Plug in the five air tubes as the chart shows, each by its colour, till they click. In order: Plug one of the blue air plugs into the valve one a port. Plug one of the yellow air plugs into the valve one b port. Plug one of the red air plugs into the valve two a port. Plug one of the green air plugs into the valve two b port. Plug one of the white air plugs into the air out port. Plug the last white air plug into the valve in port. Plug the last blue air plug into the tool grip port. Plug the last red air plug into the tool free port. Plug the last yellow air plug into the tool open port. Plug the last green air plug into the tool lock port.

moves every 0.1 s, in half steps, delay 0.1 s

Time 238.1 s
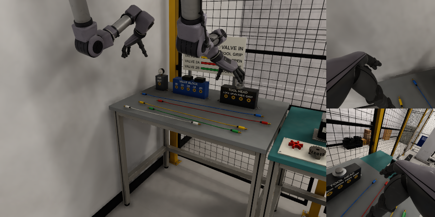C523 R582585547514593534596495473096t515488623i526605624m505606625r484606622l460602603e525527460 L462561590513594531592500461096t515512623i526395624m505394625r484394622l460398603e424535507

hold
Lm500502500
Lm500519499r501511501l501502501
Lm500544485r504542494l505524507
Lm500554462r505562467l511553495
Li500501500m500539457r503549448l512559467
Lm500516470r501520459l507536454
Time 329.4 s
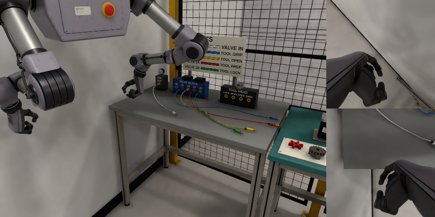C523 R444610555418554481546582535005t515532609i522561609m505543574r489540566l473537560e529543498 L367609473539556573552421532005t516468608i522439609m505456574r489460566l473463560e429548399

R454494407510470502500
R460494423508474500500
R472496444504480499500
R484498470500488500500
hold
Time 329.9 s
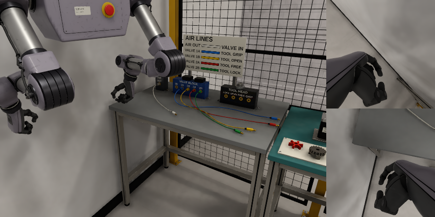C523 R436609536423555468537579548005t515532609i522561609m505543574r489540566l473537560e504548469 L367609473539556573552421532005t516468608i522439609m505456574r489460566l473463560e429548399

hold
R502500502500500500500
R500500500
R500500500
B500500498
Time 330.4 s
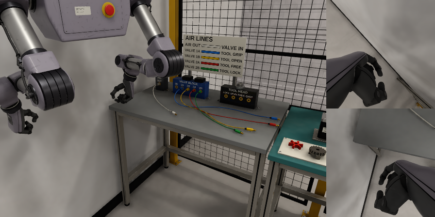C523 R436609536423555468537580548005t515532609i522561609m505543574r489540566l473537560e505548469 L367609473539556573552421532005t516468608i522439609m505456574r489460566l473463560e429548399

B500499495
B500499490
B500499484
B501498478
B501497472
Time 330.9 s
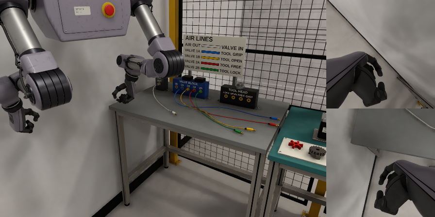C523 R439609536422555471539580546005t515532609i522561609m505543574r489540566l473537560e505548466 L367609476542556572553421530005t516468608i522439609m505456574r489460566l473463560e426548400

B501497467
B500497461
B500496456
B501495451
B501495446
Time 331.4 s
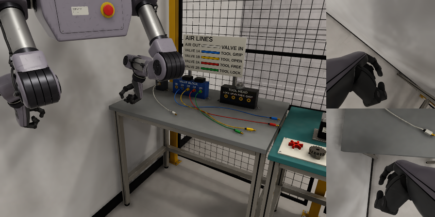C523 R450609536418555483545580540005t515532609i522561609m505543574r489540566l473537560e505548457 L370609487552556565557421522005t516468608i522439609m505456574r489460566l473463560e417548403

B501495441
B501494437
B501494434
B501493431
B501493426
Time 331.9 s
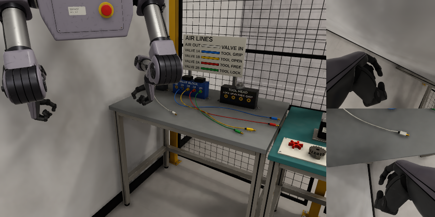C523 R467609533417555502553580529005t515532609i522561609m505543574r489540566l473537560e502548443 L377609504566556551561421508005t516468608i522439609m505456574r489460566l473463560e404548411

B501493423
B501493420
B501492417
B501492417
B501492415
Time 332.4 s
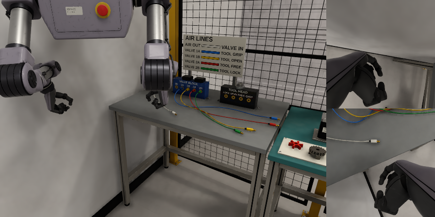C523 R486609523421555526559580512005t515532609i522561609m505543574r489540566l473537560e493548427 L392609521578556530560421490005t516468608i522439609m505456574r489460566l473463560e390548425

B501492412
B501492412
B501492410
B501492410
B501492411
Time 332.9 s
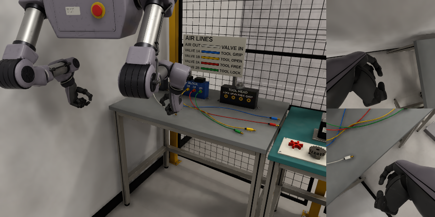C523 R503609506433555550560580493005t515532609i522561609m505543574r489540566l473537560e479548413 L413609534583556503554421472005t516468608i522439609m505456574r489460566l473463560e381548443

B501491410
B502492414
B502492413
B501492416
B501492417
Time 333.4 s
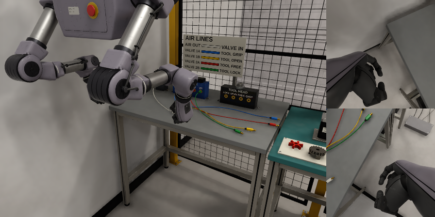C523 R513609485453555569555580474005t515532609i522561609m505543574r489540566l473537560e461548404 L437609540580556477542421456005t516468608i522439609m505456574r489460566l473463560e378548464

B501492418
B501493422
B501493425
B501494428
B501494433
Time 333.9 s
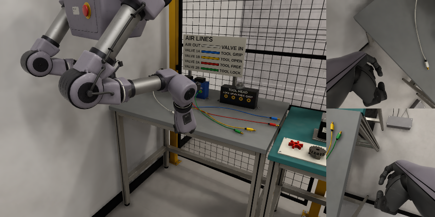C523 R517609465474555579545580460005t515532609i522561609m505543574r489540566l473537560e444548401 L458609539570556455528421446005t516468608i522439609m505456574r489460566l473463560e380548482

B501494435
B501494440
B501495445
B501495449
B500496455
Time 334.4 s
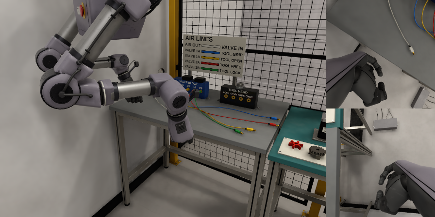C523 R515609449491555583535580451005t515532609i522561609m505543574r489540566l473537560e431548403 L474609534559556441516421441005t516468608i522439609m505456574r489460566l473463560e386548496

B500496460
B501497464
B501497470
B500498475
B500498481
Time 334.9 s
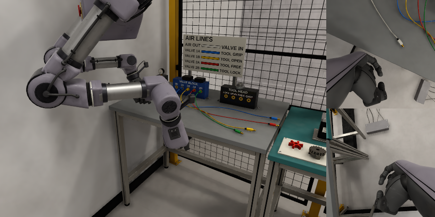C523 R513609440502555583529580447005t515532609i522561609m505543574r489540566l473537560e423548405 L483609529551556435509421439005t516468608i522439609m505456574r489460566l473463560e390548502

B500499487
B500499493
hold
hold
hold
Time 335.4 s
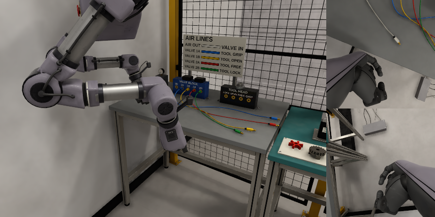C523 R512609438504555583528580446005t515532609i522561609m505543574r489540566l473537560e422548405 L484609528550556433507421439005t516468608i522439609m505456574r489460566l473463560e391548504

L506502510505506503500
L512504517508514508500
L521506525513520513500
L525508533519526515500
L527508535521528515500
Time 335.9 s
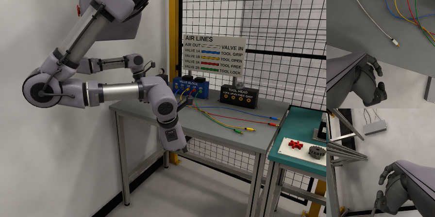C523 R512609438504555583528580446005t515532609i522561609m505543574r489540566l473537560e422548405 L487611533536565433504427431005t516468608i522439609m505456574r489460566l473463560e399555507

L525508534522528513500
L525508534524528512500
L527508533524528510500
L526506531525528508500
L523506532525528506500
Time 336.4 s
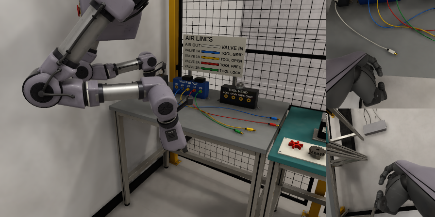C523 R512609438504555583528579446005t515532609i522561609m505543574r489540566l473537560e422548405 L493613542512581443491443418005t516468608i522439609m505456574r489460566l473463560e414564508

L523508532525530506500
L524508530524530503500
L524506528524528501500
L522508530525528500500
L522508530525530498500
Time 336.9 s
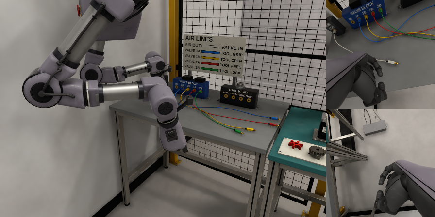C523 R512609438504555583528579446005t515532609i522561609m505543574r489540566l473537560e422548405 L499616551497592461470462413005t516468608i522439609m505456574r489460566l473463560e422567507

L522506528524530495500
L522506528524528495500
L522508528524528493500
L522508528523530491500
L520508527523530491500
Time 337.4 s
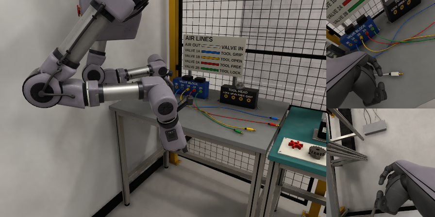C523 R512609438504555583528580446005t515532609i522561609m505543574r489540566l473537560e422548405 L504618560493598483445482419005t516468608i522439609m505456574r489460566l473463560e423567509

L520508527521530490500
L519506525519528490500
L515504522515524489500
L511504515510516490500
L506502508505508495500
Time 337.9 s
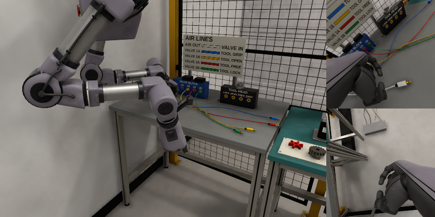C523 R512609438504555583528580446005t515532609i522561609m505543574r489540566l473537560e422548405 L509619566499600499427499432005t516468608i522439609m505456574r489460566l473463560e419567514

L502500502502502498500
hold
hold
L501518494
L504536491
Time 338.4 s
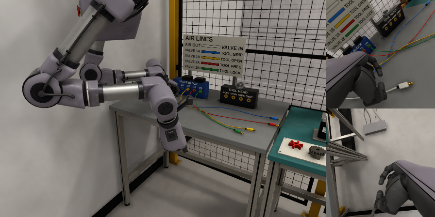C523 R512609438504555583528580446005t515532609i522561609m505543574r489540566l473537560e422548405 L509621566500600500426500433005t516468608i522439609m505456574r489460566l473463560e419567514

L505552487
L505562487
L502558490
L501548494
L500540498
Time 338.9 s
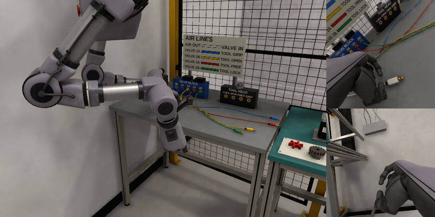C523 R512609438504555583528580446005t515532609i522561609m505543574r489540566l473537560e422548405 L510635564500600500426500433005t516468608i522439609m505456574r489460566l473463560e422568512

L500534498
L500520500
hold
hold
hold
Lt500498500i500501500
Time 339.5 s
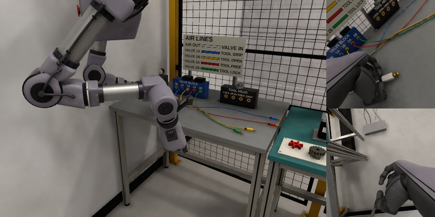C523 R512609438504555583528580446005t515532609i522561609m505543574r489540566l473537560e422548405 L510639564500600500426500433005t516468608i522439609m505456574r489460566l473463560e423568513

Lt500495500i500505500
L500502500t500495500
Li500505500
Lt500497500i500505500
Lt500502500i500501500
Lt501497497i500503497m500500499r500500498l500500499
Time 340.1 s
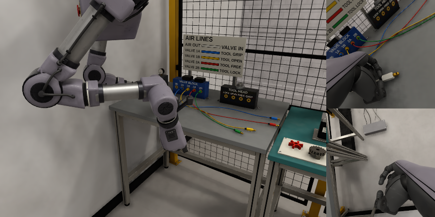C523 R512609438504555583528580446005t515532609i522561609m505543574r489540566l473537560e422548405 L510639564500600500426500433000t515463609i522445610m505456574r489460566l473463560e423568513

Lt501492495i499507495m500500497r500500497l500500497
Lt501495497i500504497r500500497
Lt501496499i500504499m500500497r500500497l500500497
Lm500500497r500500497l500500498
Lm500500497r500500497l500500498
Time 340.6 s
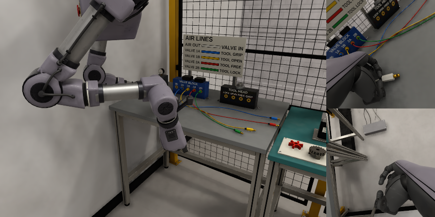C523 R512609438504555583528580446005t515532609i522561609m505543574r489540566l473537560e422548405 L510639564500600500426500433000t515463607i522446609m505456571r489460562l473462556e423568513

Lm500500497r500500497l500500498
hold
Li500505498m500500497r500499497l500499498
hold
L500498500t501495498m500500497l500499498
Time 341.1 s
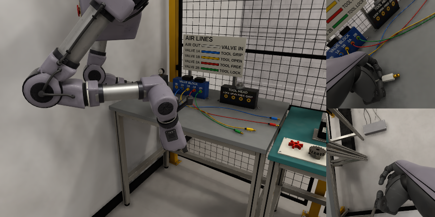C523 R512609438504555583528580446005t515532609i522561609m505543574r489540566l473537560e422548405 L510639564500600500426500433000t515463608i521446609m505456566r488459558l473462553e423568513

L500480500r500499499
L500458502
L498446510500492502500m500499499r500498499l500499499
L497444522497480503500
L499458533495470505500
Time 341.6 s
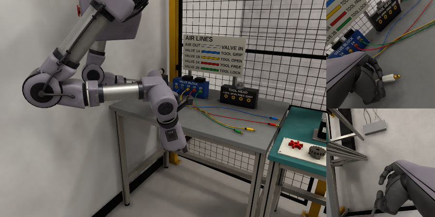C523 R512609438504555583528580446005t515532609i522561609m505543574r489540566l473537560e422548405 L510631565500600500429499430000t515463608i521446609m505456563r488457556l472461551e422568513

L499476541494466507500t501493498i499506497l500499500
L500490543494464507500t502492497i500507496
L498494543494464507500t502491496i499508495
L498496543494464507500t502490495i499510494
L499496541492464506500t502491496i499508495
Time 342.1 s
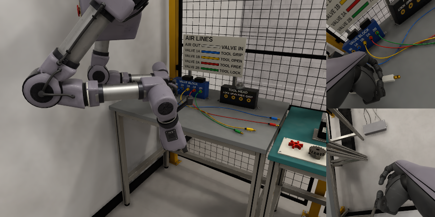C523 R512609438504555583528580446005t515532609i522561609m505543574r489540566l473537560e422548405 L509626575496600493454492411000t515462608i521447609m505455563r488457556l472460551e427570522

L499496541492464506500t502490495i499509494
L499496541493466505500t503489495i499510494
L499496541493466505500t503489494i499511493
L499496541491464504500t503491495i499509494
L499496541491464504500t503490495i499510494
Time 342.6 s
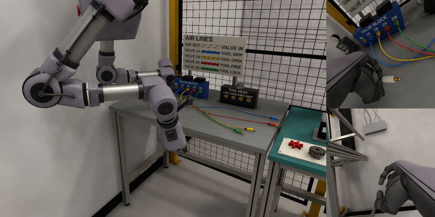C523 R512609438504555583528580446005t515532609i522561609m505543574r489540566l473537560e422548405 L509625585495599484485483402000t514461608i521447609m505455563r488457556l472460551e434571535

L499496541491464502500t503491496i499509495
L499496541491464502500t503494498i500506497m500500499
L497496540491464502500t503495498i500505497
L498496543492464500500i500506496
L497496540492464500500i499506497
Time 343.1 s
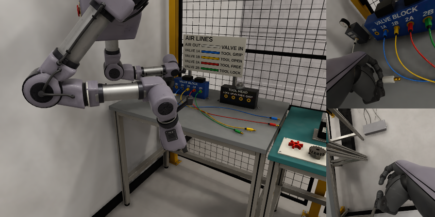C523 R512609438504555583528580446005t515532609i522561609m505543574r489540566l473537560e422548405 L509624596501597475518475405000t514461608i521447610m505455562r488457556l472460551e439570548

L497496540490464500500
L497496540490464500500
L497498540492466498500t502493497i499507496
L498502543492466498500t502494497i500506496
L498508545493464496500
